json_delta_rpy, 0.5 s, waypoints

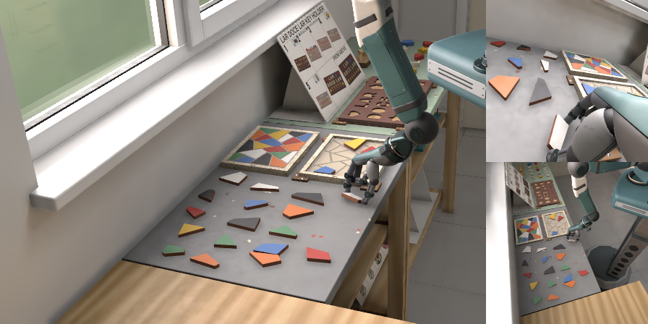R 314 258 15, -9 39 -92, 98 22 0, 29, tips 15 17 124, 15 78 126, 6 43 70. Base. Camera -1030 974 866, 85 -28 -44, -34 -94 -8

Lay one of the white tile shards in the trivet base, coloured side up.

{"arm": {"position": {"x": -0.4, "y": -1.6, "z": -1.2}, "rotation": {"roll": 12.1, "pitch": 3.1, "yaw": -11.0}, "grip": 0.15, "thumb": {"thumb_x": 0.2, "thumb_y": 3.4, "thumb_z": -0.4}, "index": {"index_x": 0.2, "index_y": -3.4, "index_z": -0.2}, "middle": {"middle_x": 0.0, "middle_y": 0.0, "middle_z": 0.4}}, "base": {"forward": 0.1, "left": 0.0, "turn_left": 0.0}}
